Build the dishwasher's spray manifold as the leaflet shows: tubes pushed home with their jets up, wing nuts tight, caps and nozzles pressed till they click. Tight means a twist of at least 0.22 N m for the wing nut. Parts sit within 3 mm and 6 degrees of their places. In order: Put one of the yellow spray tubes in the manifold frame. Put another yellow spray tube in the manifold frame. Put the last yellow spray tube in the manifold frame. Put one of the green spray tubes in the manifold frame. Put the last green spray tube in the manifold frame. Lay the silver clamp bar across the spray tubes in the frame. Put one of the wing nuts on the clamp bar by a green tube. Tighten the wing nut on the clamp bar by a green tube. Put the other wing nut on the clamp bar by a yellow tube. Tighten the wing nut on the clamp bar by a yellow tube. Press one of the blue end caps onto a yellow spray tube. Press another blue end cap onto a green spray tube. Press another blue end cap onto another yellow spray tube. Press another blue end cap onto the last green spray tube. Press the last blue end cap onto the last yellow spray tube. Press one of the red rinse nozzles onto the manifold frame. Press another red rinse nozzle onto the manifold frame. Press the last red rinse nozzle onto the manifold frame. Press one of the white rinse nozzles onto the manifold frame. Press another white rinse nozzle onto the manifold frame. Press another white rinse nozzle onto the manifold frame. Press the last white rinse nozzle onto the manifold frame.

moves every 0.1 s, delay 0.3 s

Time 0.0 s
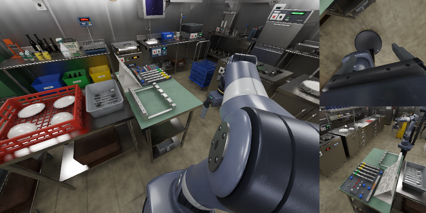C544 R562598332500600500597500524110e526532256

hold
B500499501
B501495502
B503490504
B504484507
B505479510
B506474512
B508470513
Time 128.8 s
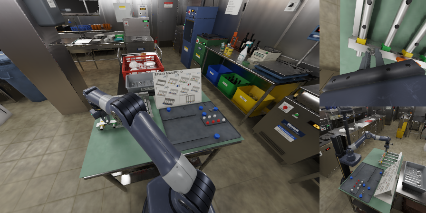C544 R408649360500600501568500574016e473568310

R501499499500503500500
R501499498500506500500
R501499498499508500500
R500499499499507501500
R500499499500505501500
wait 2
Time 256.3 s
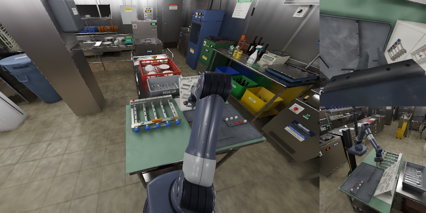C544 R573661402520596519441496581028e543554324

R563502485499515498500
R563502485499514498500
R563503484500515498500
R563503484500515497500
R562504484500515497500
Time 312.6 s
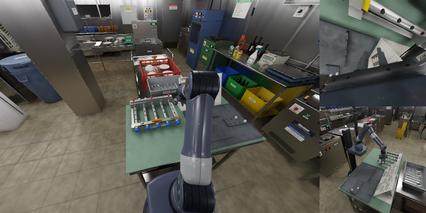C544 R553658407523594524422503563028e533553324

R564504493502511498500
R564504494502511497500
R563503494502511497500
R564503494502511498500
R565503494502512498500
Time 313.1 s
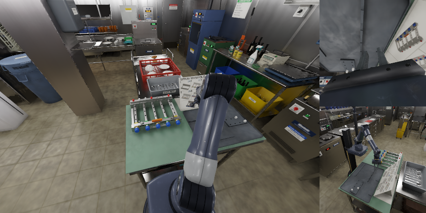C544 R587660403530593521437503578028e548556325

R565503494502512497500
R563503494502511497500
R564503494502511497500
R563503493502511498500
R558503494502510498500
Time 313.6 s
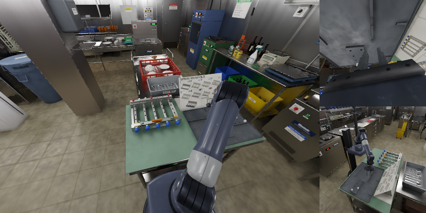C544 R623663401538591517455502589028e563565327

R553504494502509497500
R542505496502507498500
R530506497501505499500
R516508498500503499500
R505509499
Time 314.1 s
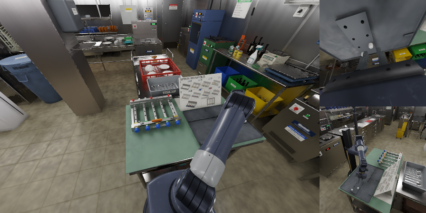C544 R655665398544589512473501596028e579580329

R500507500501501499500
R499506499
R499505499
R499504499
R499502499
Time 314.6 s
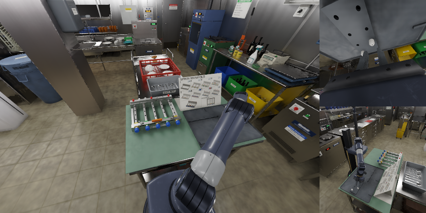C544 R661670398545589511477500597028e584589330

hold
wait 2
R499499500
R498499500
R497499499
hold
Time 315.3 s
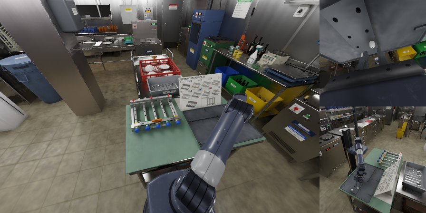C544 R661672398545589511477500597028e584590330

hold
hold
R500506500500499500500
R501513501
R501513501
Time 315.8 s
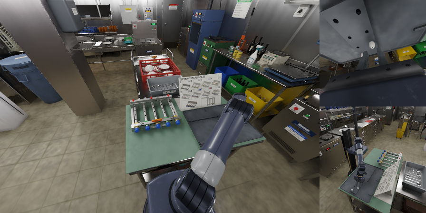C544 R660672398545589511477500597028e584589330

R500509500
R499506499
R499505499
hold
hold
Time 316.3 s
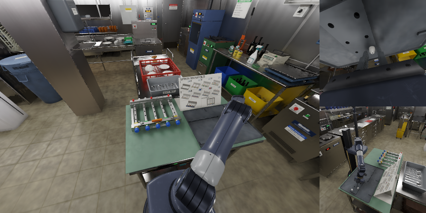C544 R661677399545589511476500597028e585593331

R499499499500500499472
hold
R499499499500500500500
hold
hold
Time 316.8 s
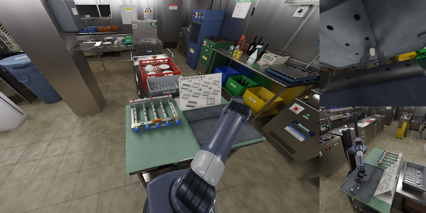C544 R661679398546588511476500597021e585593332

hold
R499487500
R498475500
R493466500500499500500
R486466501500498500500
R473470504500496500500
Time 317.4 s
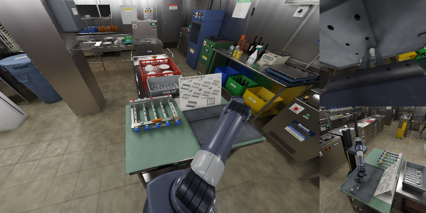C544 R661677398546588511476500597017e584593331

R461480505499494501500
R448489507499491501500
R440494509500490501500
R437495509500490501500
R435495510499489502500
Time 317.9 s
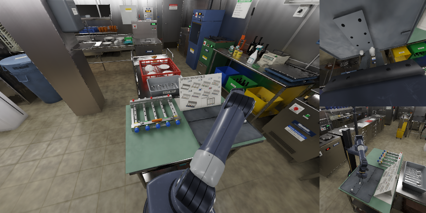C544 R650662400545589513471500596017e577578329

R435496510499489502500
R437496508500489501500
R436495508500489501500
R436494508499489502500
R436495509499489502500
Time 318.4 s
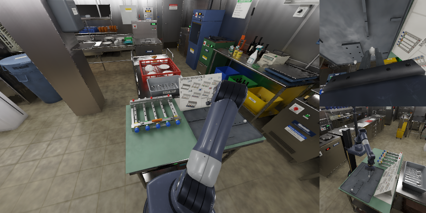C544 R620659405540589520454501589017e561564327

R436495510500489501500
R435495510500489501500
R437495511500490501500
R436495513500489501500
R437495516500489501500
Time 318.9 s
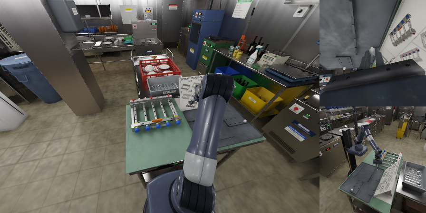C544 R581657410533590528435500576017e545556325

R438495518500489501500
R440495520500489501500
R440495523501488500500
R441496524501488500500
R442496526502489500500
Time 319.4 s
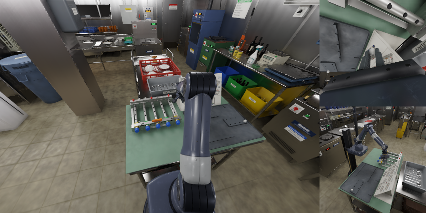C544 R547654417526591534421500562017e531555326

R444496528502489499500
R444496528502488499500
R447496526502489500500
R456496522502491500500
R465497517501493500500
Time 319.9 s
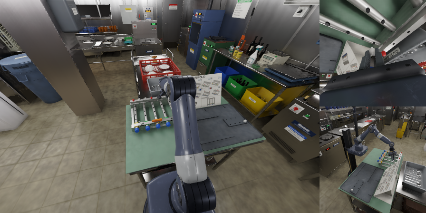C544 R514652431519590540410500543017e517563333

R478499511501495500500
R489502506501497500500
R496504502
R499505500
R501505499
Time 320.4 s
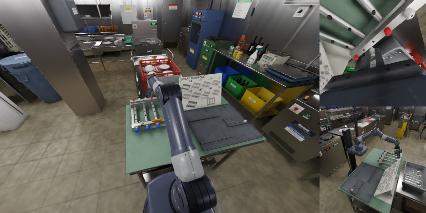C544 R492651442514589544404500529017e508574338

R501505499
hold
hold
R501499499
hold
